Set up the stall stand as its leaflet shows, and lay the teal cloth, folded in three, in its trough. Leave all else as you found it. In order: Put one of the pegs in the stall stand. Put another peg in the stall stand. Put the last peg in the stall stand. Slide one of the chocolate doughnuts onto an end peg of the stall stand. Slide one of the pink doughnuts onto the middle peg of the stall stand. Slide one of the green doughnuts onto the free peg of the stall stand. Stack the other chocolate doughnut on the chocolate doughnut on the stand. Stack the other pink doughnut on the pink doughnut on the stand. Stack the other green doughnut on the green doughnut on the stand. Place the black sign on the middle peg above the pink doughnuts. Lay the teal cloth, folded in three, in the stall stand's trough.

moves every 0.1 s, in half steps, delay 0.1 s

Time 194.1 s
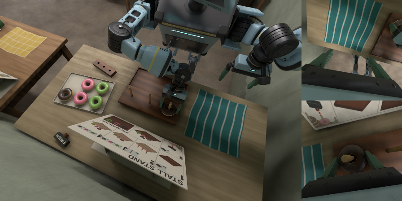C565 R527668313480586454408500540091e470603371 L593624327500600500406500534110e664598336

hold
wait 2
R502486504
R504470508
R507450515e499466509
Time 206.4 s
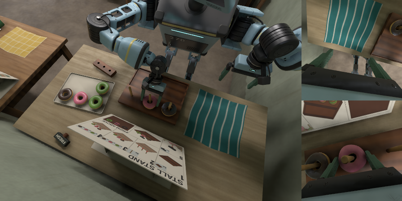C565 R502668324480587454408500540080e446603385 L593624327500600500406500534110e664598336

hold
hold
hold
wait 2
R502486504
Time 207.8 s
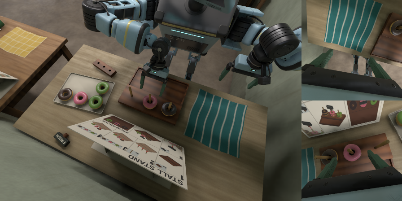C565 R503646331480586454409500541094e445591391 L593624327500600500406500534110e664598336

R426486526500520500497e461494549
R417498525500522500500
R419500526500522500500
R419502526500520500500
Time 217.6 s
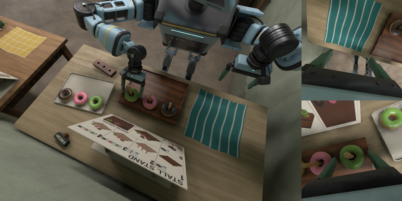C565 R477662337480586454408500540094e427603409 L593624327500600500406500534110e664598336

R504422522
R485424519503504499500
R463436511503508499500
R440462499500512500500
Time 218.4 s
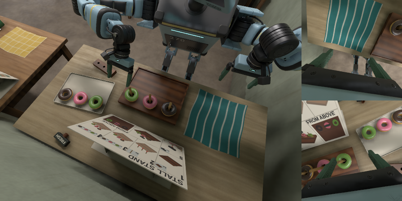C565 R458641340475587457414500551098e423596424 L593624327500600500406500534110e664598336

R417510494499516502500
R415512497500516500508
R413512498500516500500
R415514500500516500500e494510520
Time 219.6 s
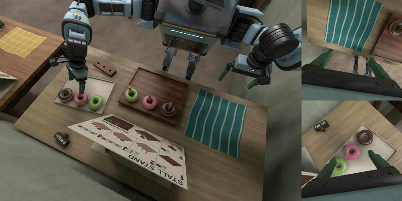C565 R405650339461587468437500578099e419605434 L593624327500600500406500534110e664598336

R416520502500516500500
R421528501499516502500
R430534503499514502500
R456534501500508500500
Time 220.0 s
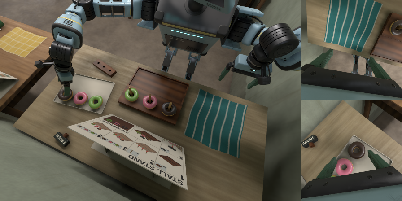C565 R386655340458587473447500585096e419607432 L593624327500600500406500534110e664598336

R484532499500504500503
R497530498
R497528501500500500497
R494528501500500500500e499504494
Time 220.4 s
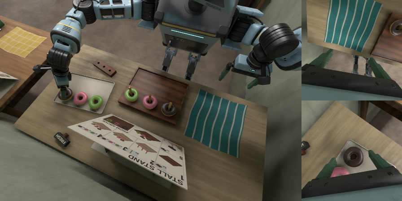C565 R380662340457587475451500587099e419610430 L593624327500600500406500534110e664598336

R494530501e499504494
R497530501e499504497
R499530502
R500524500
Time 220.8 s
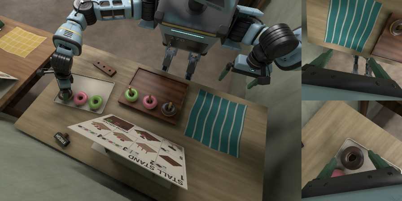C565 R379669340457587475451500587096e419611429 L593624327500600500406500534110e664598336

R500524500500502500503
R499516497
R499508497
R500504500500500500497
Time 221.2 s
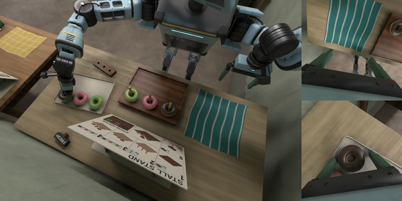C565 R379674340456587476452500587099e419613428 L593624327500600500406500534110e664598336

hold
hold
hold
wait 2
R500500500500500500497
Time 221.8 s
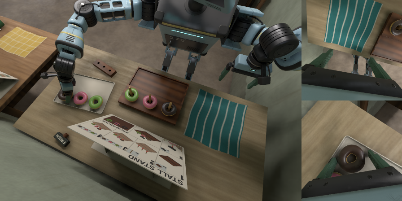C565 R379674340456587476452500587096e419613428 L593624327500600500406500534110e664598336

R500500500500500500496
hold
R500500500500500500497
hold
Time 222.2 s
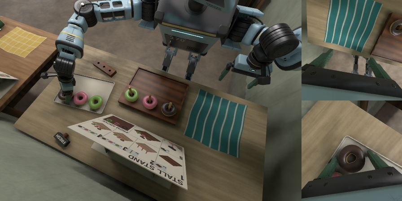C565 R379674340456587476452500587089e419613428 L593624327500600500406500534110e664598336

R500500500500500500497
hold
R500500500500500500497
hold
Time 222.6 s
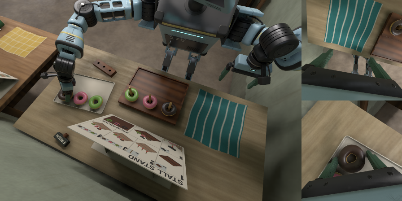C565 R379674340456587476452500587083e419613428 L593624327500600500406500534110e664598336

R500500500500500500497
hold
R500500500500500500497
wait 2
R501500498500500500496
R501500498500500500508
R500500500
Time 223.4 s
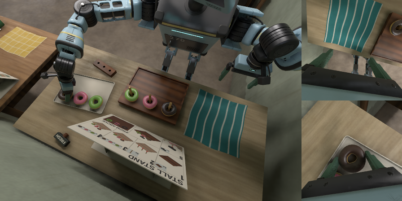C565 R379674340456587476452500587079e419613428 L593624327500600500406500534110e664598336

hold
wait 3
R500486500
R499468497
R501448498
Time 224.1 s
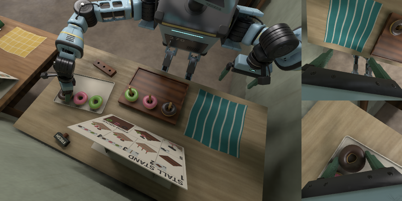C565 R379673340456587476452500587080e419613428 L593624327500600500406500534110e664598336

R504434498
R513428499500498500500
R528428498500494500500
R552442499502490501500e501474513
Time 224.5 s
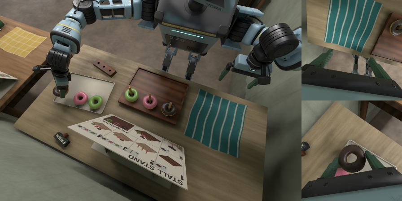C565 R381660339457587475451500587080e419609429 L593624327500600500406500534110e664598336

R572458498502488501500e501476513
R584470495500488500500
R589476494500486500500
R591476492501484498500
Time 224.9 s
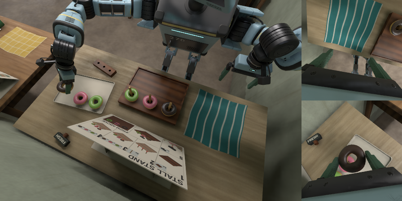C565 R395649339458586472444500583080e419604432 L593624327500600500406500534110e664598336

R591476492501486498500
R592478493500486500500e506480492
R589480494500486500500
R587480494501486498500
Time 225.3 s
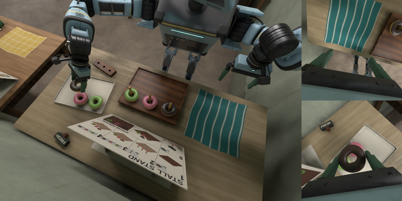C565 R415644337461586467435500576080e420602431 L593624327500600500406500534110e664598336

R589480494501484498500
R589478494500484500500
R589480491500486500500e513474475
R587486487500488500500
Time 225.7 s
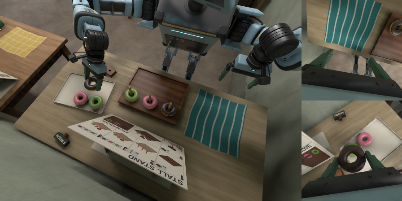C565 R435640336465586463427499568080e422599427 L593624327500600500406500534110e664598336

R586490484501488498500
R584496480501490498500
R584498478498492499500
R586498477498492499500e531480448
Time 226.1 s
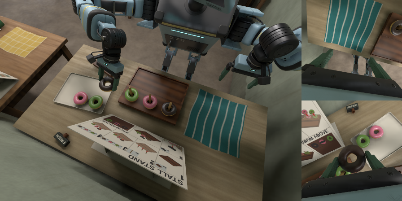C565 R456637332469587460421500561080e427593414 L593624327500600500406500534110e664598336

R588498478500490500500e535474449
R588500478500490500500
R588502475500492500500
R586502474500492500500
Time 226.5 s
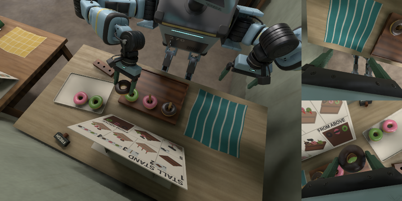C565 R473637328472586458417500556080e434590405 L593624327500600500406500534110e664598336

R584500473500492500500e549486446
R585500476500490500500e551486450
R585500479500490500500e552490453
R587500480498492499500e556492454
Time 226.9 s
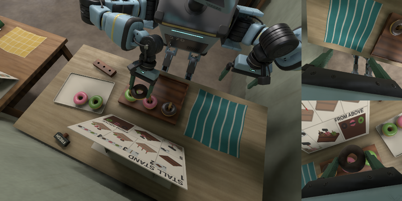C565 R492637322474586457414499550080e445587393 L593624327500600500406500534110e664598336

R588498478498492499500e562494453
R589498477500492500500e565494455
R588502478500490500500e566500458
R580506480500492500500e557502467
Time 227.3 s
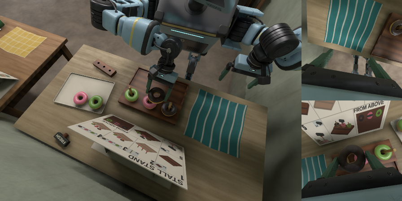C565 R512637317477586455411500545080e458585383 L593624327500600500406500534110e664598336

R565510480500494500500e551504472
R541518487498496499500
R518526495
R504518501
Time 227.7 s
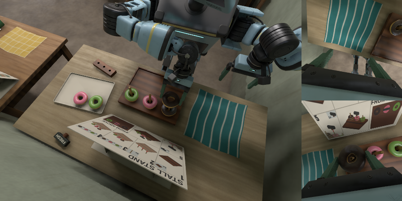C565 R526640313479586454409500541080e469587376 L593624327500600500406500534110e664598336

R500506500
hold
hold
R500506500
R500514500
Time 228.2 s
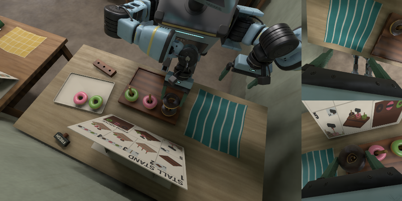C565 R526642313480586454409500541080e470588375 L593624327500600500406500534110e664598336

R500524500
R499530502
R501536503
R502538501
